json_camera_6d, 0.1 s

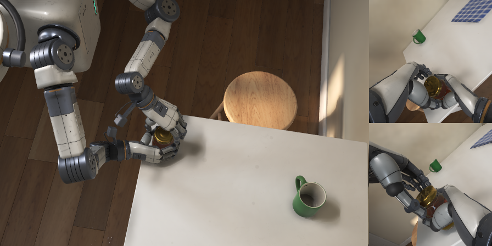R -43 35 1649, 66 -54 52, 74 60 -31, 33, tips 20 21 121, 22 70 122, 4 68 124, -12 73 121, -27 83 109. L -63 32 1588, -3 46 89, -93 -35 15, 76, tips 15 -1 124, 21 -92 126, 5 -92 125, -12 -91 122, -28 -93 108. Camera 1528, 3 -46 -89
{"right": {"position": [-0.043, 0.035, 1.649], "rotation": [0.144, -0.586, -0.797, 0.735, 0.603, -0.311], "gripper": 0.033, "thumb": [0.020, 0.021, 0.121], "index": [0.022, 0.070, 0.122], "middle": [0.004, 0.068, 0.124], "ring": [-0.012, 0.073, 0.121], "little": [-0.027, 0.083, 0.109]}, "left": {"position": [-0.063, 0.032, 1.588], "rotation": [-0.375, 0.817, -0.438, -0.926, -0.347, 0.146], "gripper": 0.076, "thumb": [0.015, -0.001, 0.124], "index": [0.021, -0.092, 0.126], "middle": [0.005, -0.092, 0.125], "ring": [-0.012, -0.091, 0.122], "little": [-0.028, -0.093, 0.108]}}

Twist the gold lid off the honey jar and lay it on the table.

{"right": {"position": [-0.046, 0.039, 1.654], "rotation": [0.164, -0.575, -0.802, 0.735, 0.614, -0.289], "gripper": 0.018, "thumb": [0.023, 0.070, 0.101], "index": [0.020, 0.044, 0.115], "middle": [0.004, 0.059, 0.121], "ring": [-0.012, 0.065, 0.119], "little": [-0.027, 0.080, 0.110]}, "left": {"position": [-0.063, 0.031, 1.588], "rotation": [-0.738, 0.588, -0.331, -0.674, -0.666, 0.320], "gripper": 0.074, "thumb": [0.015, -0.002, 0.124], "index": [0.021, -0.091, 0.126], "middle": [0.004, -0.091, 0.125], "ring": [-0.012, -0.091, 0.122], "little": [-0.028, -0.093, 0.108]}}
